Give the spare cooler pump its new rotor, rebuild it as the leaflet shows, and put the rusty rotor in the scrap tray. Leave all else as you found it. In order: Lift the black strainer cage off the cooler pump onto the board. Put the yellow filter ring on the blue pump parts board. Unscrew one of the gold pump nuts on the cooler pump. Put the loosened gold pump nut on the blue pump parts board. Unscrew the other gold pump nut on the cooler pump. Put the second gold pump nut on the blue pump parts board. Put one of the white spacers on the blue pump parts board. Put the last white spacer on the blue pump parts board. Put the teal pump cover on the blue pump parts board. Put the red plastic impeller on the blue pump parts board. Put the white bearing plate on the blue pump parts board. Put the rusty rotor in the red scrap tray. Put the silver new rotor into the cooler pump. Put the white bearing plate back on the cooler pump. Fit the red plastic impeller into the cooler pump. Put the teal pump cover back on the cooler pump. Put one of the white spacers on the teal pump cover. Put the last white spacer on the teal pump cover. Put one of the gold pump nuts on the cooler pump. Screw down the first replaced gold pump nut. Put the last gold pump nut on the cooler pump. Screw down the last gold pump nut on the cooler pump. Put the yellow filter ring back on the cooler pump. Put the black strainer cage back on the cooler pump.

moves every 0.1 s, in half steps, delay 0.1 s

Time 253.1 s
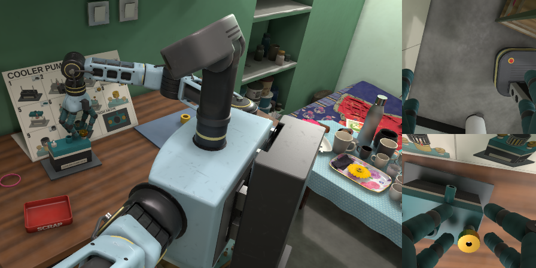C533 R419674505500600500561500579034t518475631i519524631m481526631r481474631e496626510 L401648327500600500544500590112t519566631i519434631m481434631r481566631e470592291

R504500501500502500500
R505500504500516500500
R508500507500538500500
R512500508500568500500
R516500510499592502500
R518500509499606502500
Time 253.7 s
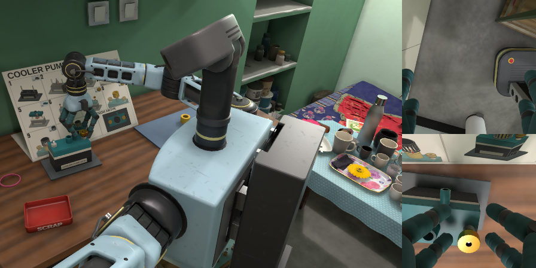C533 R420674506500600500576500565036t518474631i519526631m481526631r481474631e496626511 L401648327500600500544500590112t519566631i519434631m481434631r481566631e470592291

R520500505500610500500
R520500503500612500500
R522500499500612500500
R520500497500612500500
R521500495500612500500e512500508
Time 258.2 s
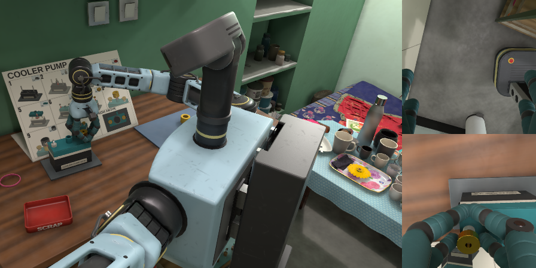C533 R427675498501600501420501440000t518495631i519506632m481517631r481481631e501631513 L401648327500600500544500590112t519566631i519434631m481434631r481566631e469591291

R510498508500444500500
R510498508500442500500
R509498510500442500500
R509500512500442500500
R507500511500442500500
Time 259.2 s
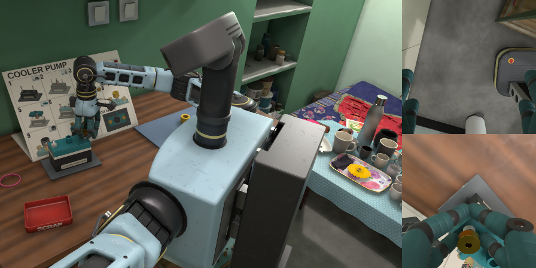C533 R429674502500600501496501400000t518495631i519506632m481518631r481481631e503629515 L401648327500600500544500590112t519566631i519434631m481434631r481566631e470591291

R502500511500440500500
R500500511500440500500
R500500511500442500500
R499498510500442500500
R498498512502442501500
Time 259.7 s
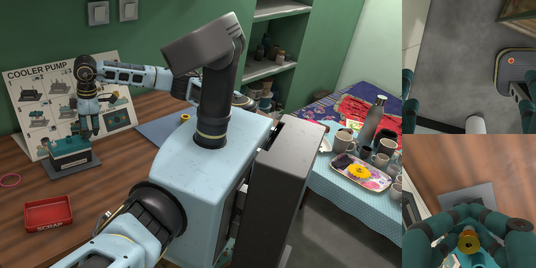C533 R428674504500600500541500409000t518495631i519506632m481518631r481482631e503629515 L401648327500600500544500590112t519566631i519434631m481434631r481566631e470591291

R496498511502442501500
R497498509500442500500
R495500509500442500500
R495500509500442500500
R494500506500442500500m500484494
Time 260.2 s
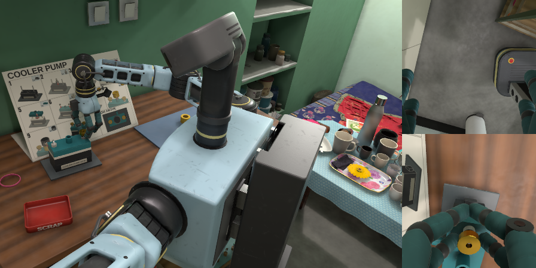C533 R427674506500600501577500437000t518495631i519506632m481518631r481482630e502628514 L401648327500600500544500590112t519566631i519434631m481434631r481566631e469591291

R494498506499442502500
R494498506499442502500
R494498506500440500500
R492498504500440500500
R492498504500442500500
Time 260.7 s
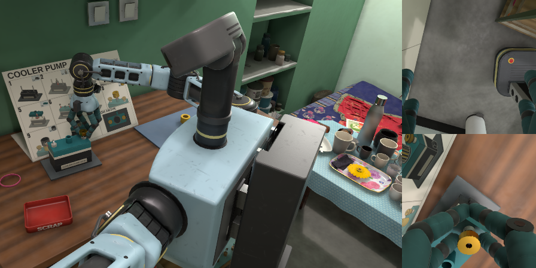C533 R425674507500600500598500478000t518495631i519506632m481518631r481482630e501627514 L401648327500600500544500590112t519566631i519434631m481434631r481566631e469591291

R493498502501442503500
R493498502501442503500
R491498501500442500500
R492498499500442500500
R492500497500442500500
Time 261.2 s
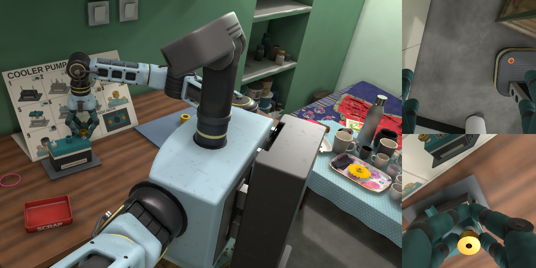C533 R422674507500600500597500523000t518495631i519506632m481518631r481482630e499626512 L401648327500600500544500590112t519566631i519434631m481434631r481566631e469591291

R492500497500442500500
R493500495500442500500
R493498495500442500500
R496498494499442502500
R496498494499450502500
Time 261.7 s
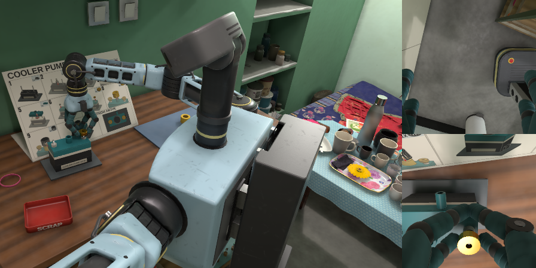C533 R420674506500600500577500564000t518495631i519506632m481518631r481482630e496626511 L401648327500600500544500590112t519566631i519434631m481434631r481566631e469591291

R497498497499462502500
R501496498500476500500
R503494499
R502494501
hold
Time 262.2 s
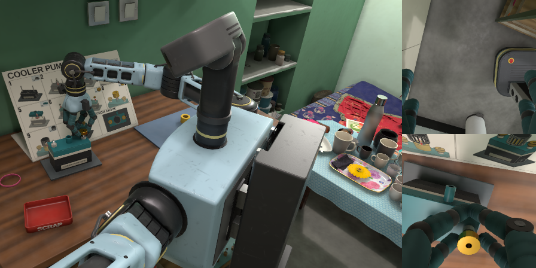C533 R419674505500600500561500580000t518495631i519506632m481518631r481482630e496625510 L401648327500600500544500590112t519566631i519434631m481434631r481566631e470591291

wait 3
R502498501
R502494501
R502490501
R502486501
R504486501
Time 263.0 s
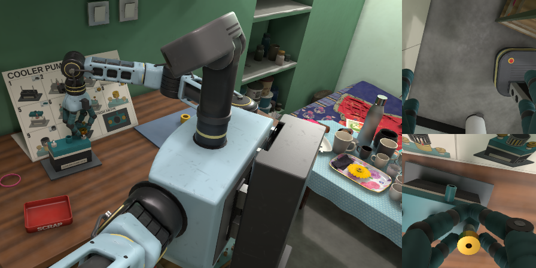C533 R419673505500600500561500580000t518495631i519506632m481518631r481482630e496625510 L401648327500600500544500590112t519566631i519434631m481434631r481566631e470591291

R504484501
R504486501
hold
R503494499
hold
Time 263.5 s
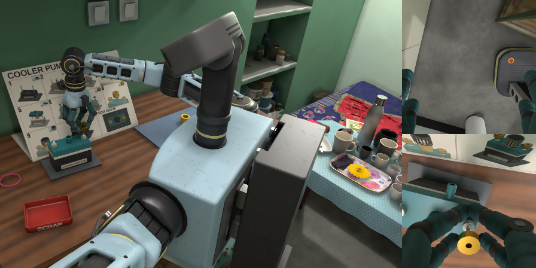C533 R419670506500600500561500580000t518495631i519506632m481518631r481482630e496624510 L401648327500600500544500590112t519566631i519434631m481434631r481566631e470591291

hold
hold
R504482501
R507466505500502500500
R515464512500510500500
R528474518500518500500
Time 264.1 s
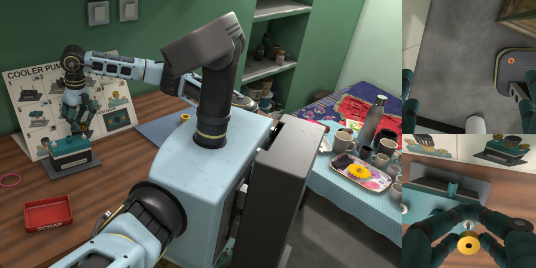C533 R419667506500600500561500579000t518495631i519506632m481518631r481482630e496622510 L401648327500600500544500590112t519566631i519434631m481434631r481566631e470591291

R542490532500528500500
R553500542500536500500
R560506547500542500500
R562508547500544500500
R562508547500544500500
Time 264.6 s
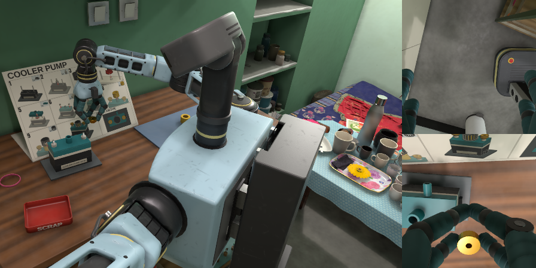C533 R428665512499600500577500564000t518495631i519506632m481518631r481482630e504622516 L401648327500600500544500590112t519566631i519434631m481434631r481566631e470591291

R559508549498542499500
R559508549498542499500
R559508549498542499500
R560506547500544500500
R560506547500544500500
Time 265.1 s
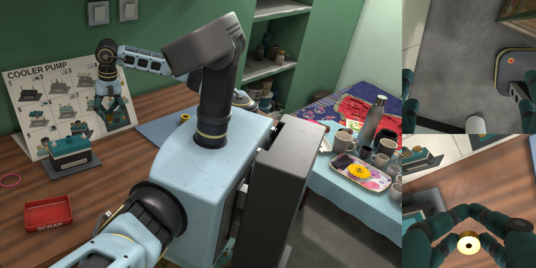C533 R441667523499600500594501535000t518495631i519506632m481518631r481482630e517624522 L401648327500600500544500590112t519566631i519434631m481434631r481566631e469591291

R560506547501542498500
R559508549501542498500
R559506549501542498500
R560506547500542500500
R560506547500542500500
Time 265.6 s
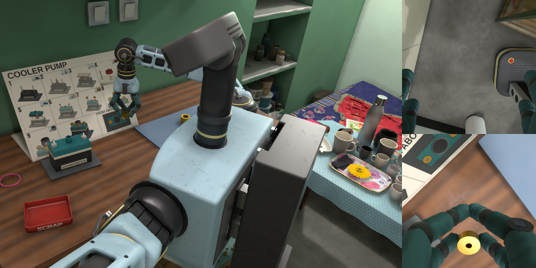C533 R454669534499600501600501502000t518495631i519506632m481518631r481482630e530624525 L401648327500600500544500590112t519566631i519434631m481434631r481566631e469591291

R560508547500544500500
R559508549500544500500
R560508547500542500500
R560508547500542500500
R561508545500542500500
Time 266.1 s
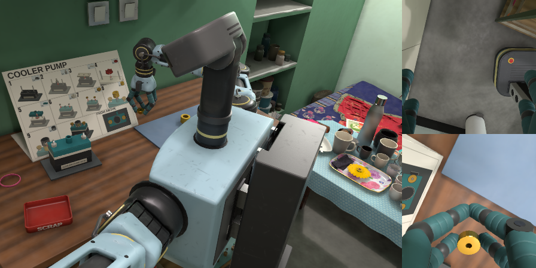C533 R467671544499600501595501469000t518495631i519506632m481517631r481482630e542624525 L401648327500600500544500590112t519566631i519434631m481434631r481566631e469591291

R559506544500542500500
R555506543501542498500
R547506540501544498500
R542508536500542500500
R543512534500538500500
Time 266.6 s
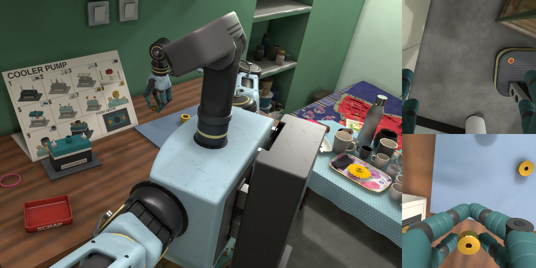C533 R480672554500600501580501440000t518495631i519506632m481517631r481482630e550623524 L401648327500600500544500590112t519566631i519434631m481434631r481566631e469591291

R549520536500532500500
R555546543500520500500
R556570545
R544588537
R529590525
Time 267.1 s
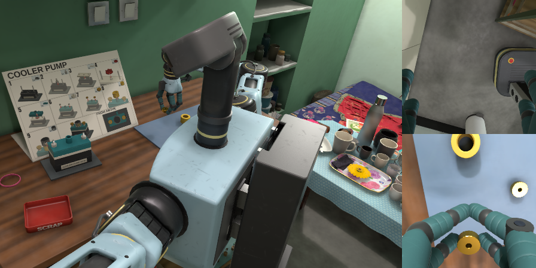C533 R489678562500600500566501425000t518495631i519506632m481517631r481482630e556623523 L401648327500600500544500590112t519566631i519434631m481434631r481566631e469591291

R515578512
R508560503
R503534497
hold
R501502498
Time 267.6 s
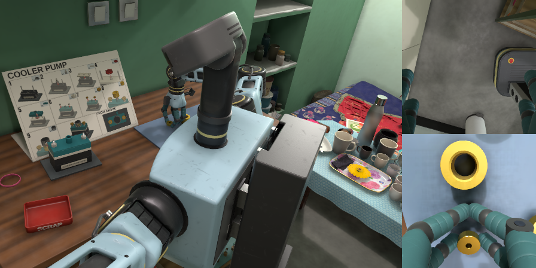C533 R495696566500600500565500424000t518495631i519506632m481517631r481482630e556625523 L401648327500600500544500590112t519566631i519434631m481434631r481566631e469591291

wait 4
R501498498
hold
R499498497
hold
R501498498
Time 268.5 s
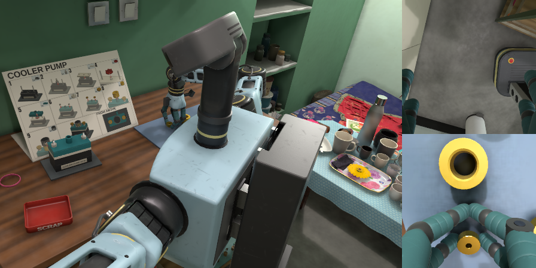C533 R494697566500600501565501424000t518495631i519506632m481517631r481482630e556625523 L401648327500600500544500590112t519566631i519434631m481434631r481566631e469591291

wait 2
R503500499
R503502499
R501504498
R501504498
R501504498
R503504499
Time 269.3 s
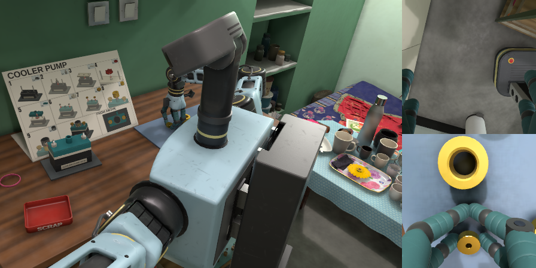C533 R494697566500600501565501424000t518495631i519506632m481517631r481482630e556625523 L401648327500600500544500590112t519566631i519434631m481434631r481566631e469591291

R503498499i500484491
Ri500484491
hold
hold
hold
hold
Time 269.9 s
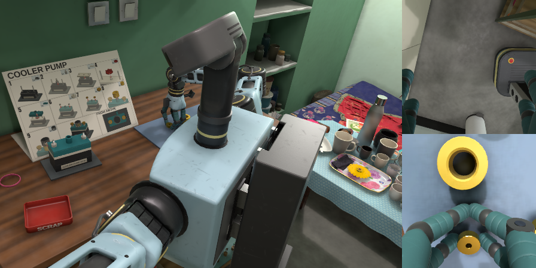C533 R494698566500600501565501424000t518495631i519506631m481517631r481482630e556625523 L401648327500600500544500590112t519566631i519434631m481434631r481566631e469591291

Rt500509495i500485492m500486494r500513495
Rt500499498i500496496m500493497r500506498
Rt500485500i500512500m500503500r500497500
Rt500480500i500520500m500508500r500492500
Rm500509501r500492501
Rt500490500m500507500
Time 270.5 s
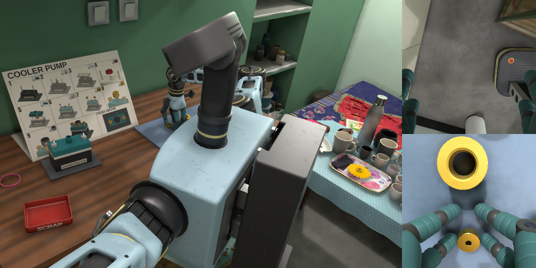C533 R494697566500600501565501424021t518480631i519517631m481522631r481478631e556625523 L401648327500600500544500590112t519566631i519434631m481434631r481566631e469591291

Rm500503500r500497500
Rr500499500
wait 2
R500492500
R500476500
R499456497
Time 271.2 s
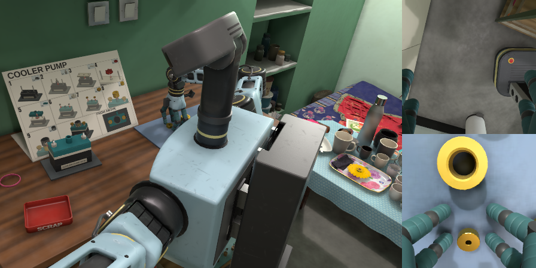C533 R494697566500600501565501424036t518474631i519526631m481526631r481473631e556625523 L401648327500600500544500590112t519566631i519434631m481434631r481566631e469591291

R493432491
R479422476
R455426454500502500500
R433440436
R419454423498502499500
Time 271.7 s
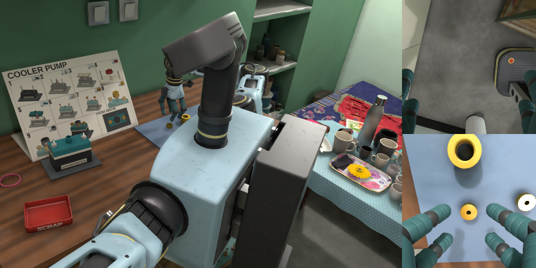C533 R491684563499600501565501424036t518474631i519526631m481526631r481473631e556623523 L401648327500600500544500590112t519566631i519434631m481434631r481566631e469591291

R415462417498502499500
R413468416500504500500
R413468416
R413468416
R413468416498502499500
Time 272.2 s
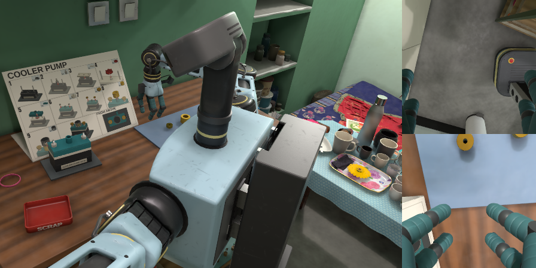C533 R471675545500600502563501423036t518474631i519526631m481526631r481473631e545625525 L401648327500600500544500590112t519566631i519434631m481434631r481566631e469591291

R413466416e417500496
R412466418499502502500
R413466416499502502500
R411468416499504502500
R411474416
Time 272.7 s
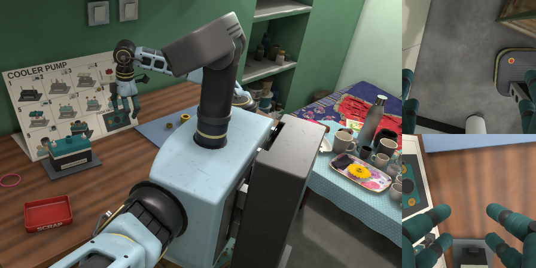C533 R451668527500600501562501422036t518474631i519526631m481526631r481473631e526626524 L401648327500600500544500590112t519566631i519434631m481434631r481566631e469591291

R414484419
R421502423500502500500
R432516434
R450524450
R467522467
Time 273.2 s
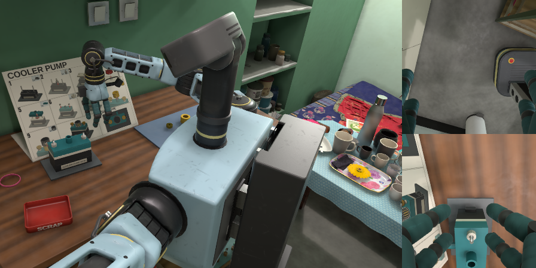C533 R432666509501600501561500420036t518474631i519526631m481526631r481473631e506626517 L401648327500600500544500590112t519566631i519434631m481434631r481566631e469591291

R484514484
hold
hold
hold
hold
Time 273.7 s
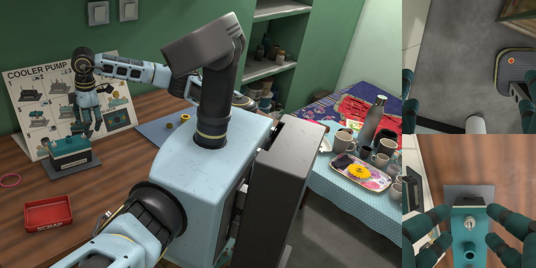C533 R427669505500600501560501420036t518474631i519526631m481526631r481473631e502627514 L401648327500600500544500590112t519566631i519434631m481434631r481566631e470591291

hold
R504500501
hold
R504500501
R504500501
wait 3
Rt500496501i500504501m500504501r500496501
Rt500484503i500516503m500516503r500485503
Rt500472502i500530502m500530502r500471502
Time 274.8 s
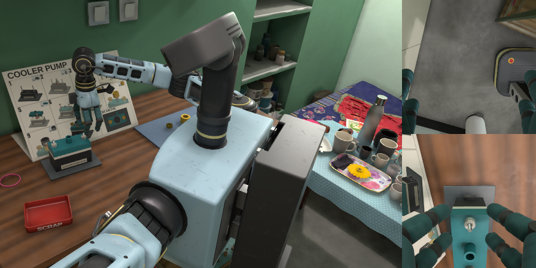C533 R427669505500600501560501420040t518472631i519527632m481528631r481472632e502627514 L401648327500600500544500590112t519566631i519434631m481434631r481566631e470591291

Rt500470500i500535499m500535499r500466499
Rt500475497i500527497m500527497r500473497
Ri500516497r500484497
hold
hold
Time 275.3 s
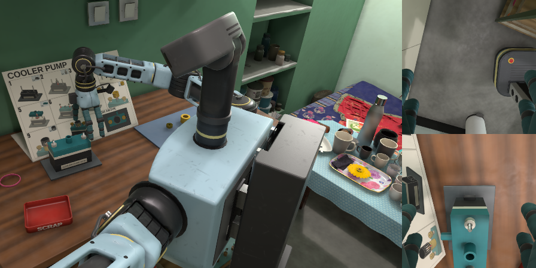C533 R427669505500600501560501420112t518435631i519564631m481564631r481436632e502627514 L401648327500600500544500590112t519566631i519434631m481434631r481566631e470591291

R502502501t500502500i500497500m500496500r500503500
R502504501t500513500i500488500m500488500r500512500
R503506499m500488500
R503506499t500512500i500489500m500489500r500511500
R504506499t500512499i500490499m500489499r500510499
R504506499t500512493i500489498m500488496r500511498
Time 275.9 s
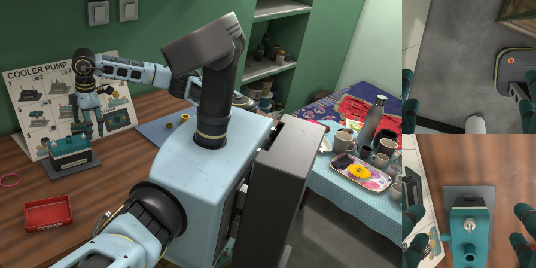C533 R427670505500600501560501420091t518447631i519554631m481554631r481446632e502627514 L401648327500600500544500590112t519566631i519434631m481434631r481566631e470591291

R504506501t500513488i500489494m500488491r500511493
R504506501t500516483i500487486m500483483r500513486
Rt500513486i500484483m500485484r500516483
Rt500510489i500486485m500488487r500514485
Rt500508494i500490489m500491491r500510489
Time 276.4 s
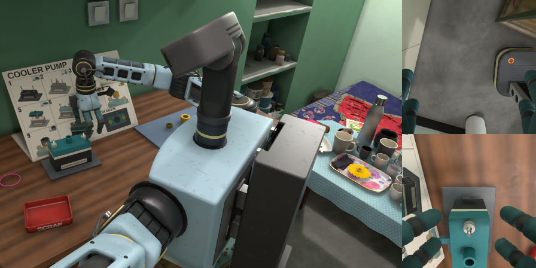C533 R428671505500600501560501420050t519470615i519536621m481533618r481464620e502628515 L401648327500600500544500590112t519566631i519434631m481434631r481566631e470591291

Rt500503497i500491493m500493495r500509493
Rt500503499i500497497m500498497r500502497
Ri500497498m500497499r500503498
Ri500500499m500498499
Rt500503499i500497498m500494498r500504498
Rt500501499i500498499m500498499r500502499
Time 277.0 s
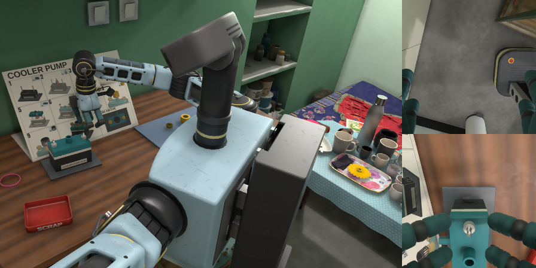C533 R428671505500600501560501420031t518477609i519524609m481523609r481476609e502628515 L401648327500600500544500590112t519566631i519434631m481434631r481566631e470591291

R503500499t500500501i500499500m500500501r500501500
R503506499t500499501m500502501r500500501
R502514501i500500501
R502522501
R502530501
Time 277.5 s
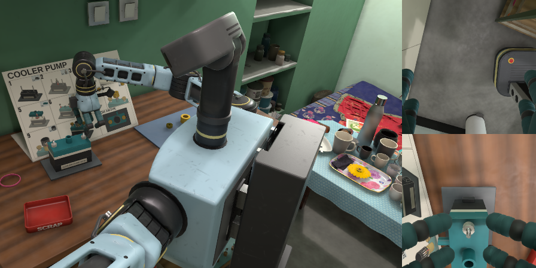C533 R428673505500600501560501420029t518478609i519522609m481522609r481478609e502628515 L401648327500600500544500590112t519566631i519434631m481434631r481566631e470591291

R503534499
R504536499
R504530499
R504522501
R502512501
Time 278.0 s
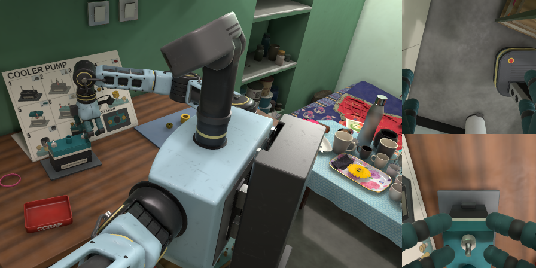C533 R428680505500600501560501420028t518478609i519522609m481522609r481478609e503631514 L401648327500600500544500590112t519566631i519434631m481434631r481566631e470591291

hold
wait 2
R503500499
R502502501
R502504501
R504506501
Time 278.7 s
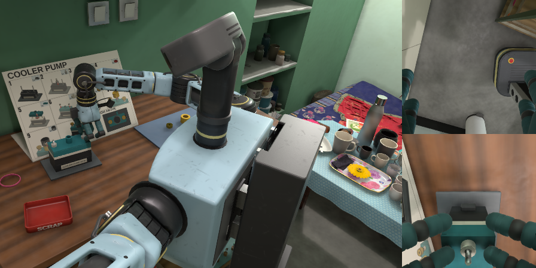C533 R427682505500600501560501420028t518478609i519522609m481522609r481478609e503632514 L401648327500600500544500590112t519566631i519434631m481434631r481566631e470591291

hold
R504504501
R502504501
R502506501
R502498501
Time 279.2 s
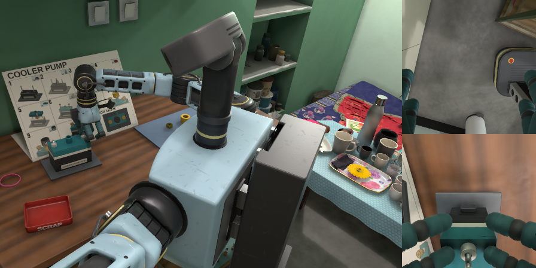C533 R428682505500600501560501420028t518478609i519522609m481522609r481478609e503632514 L401648327500600500544500590112t519566631i519434631m481434631r481566631e470591291

hold
Rr500499501
hold
hold
hold
Rt500505500i500495500m500495500r500505500
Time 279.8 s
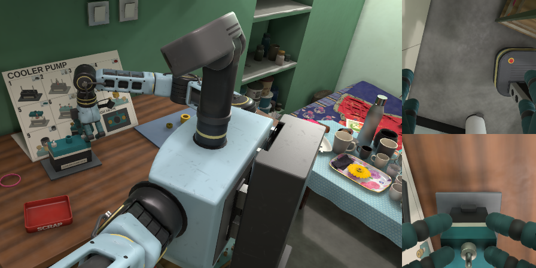C533 R428682505500600501560501420028t518478609i519522609m481522609r481478609e503632514 L401648327500600500544500590112t519566631i519434631m481434631r481566631e469591291

R504500501
Rt500505500i500495500m500495500r500505500
Rt500505500i500495500m500495500r500505500
Rt500505500i500495500m500495500r500505500
Rt500505500i500495500m500495500r500505500
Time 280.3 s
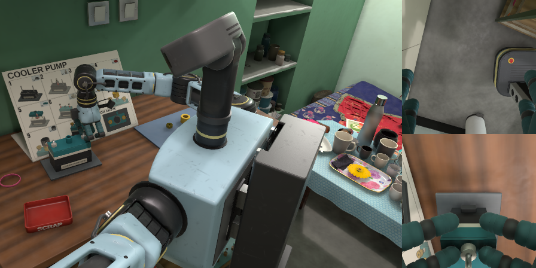C533 R428682505500600501560501420016t518485609i519516609m481516609r481484609e503632514 L401648327500600500544500590112t519566631i519434631m481434631r481566631e469591291

Rt500505500i500495500m500498500r500503500
Rt500505500i500495500m500501500r500499500
Rt500505500i500495500
Rt500505500i500495500
Rt500504500i500495500
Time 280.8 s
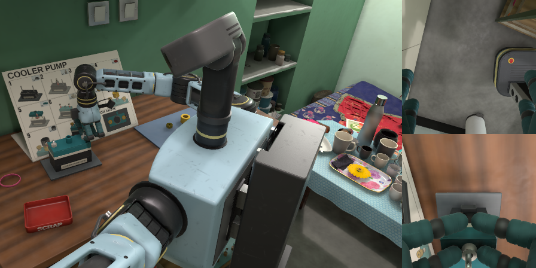C533 R428682505500600501560501420001t518492609i519509609m481515609r481485609e503632514 L401648327500600500544500590112t519566631i519434631m481434631r481566631e469591291

Rt500500499i500499499m500498499r500502499
Rt500501498i500498497m500496498r500504498
Ri500497497m500495498r500505498
R504500501t500502498r500505497
R504502499t500502499m500496498r500504498
Rr500504498
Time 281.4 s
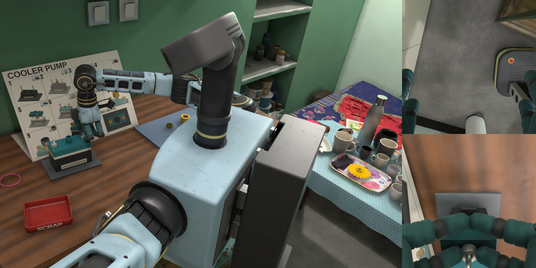C533 R428683505500600501560501420000t518494608i519507608m481514609r481486609e503632514 L401648327500600500544500590112t519566631i519434631m481434631r481566631e469591291

R502502501
hold
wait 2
R502500501
hold
hold
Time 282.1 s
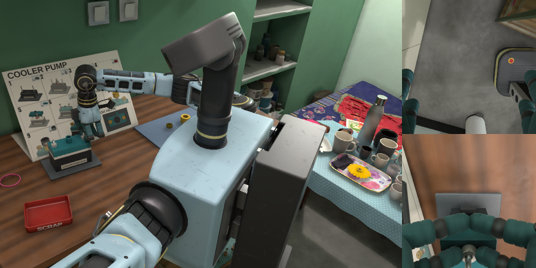C533 R428683505500600501560501420000t518494608i519507608m481514608r481486608e503632514 L401648327500600500544500590112t519566631i519434631m481434631r481566631e469591291

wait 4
R503502499
hold
hold
R502498501
R502494501
R502490501
R503486499
R503484499
R502480501
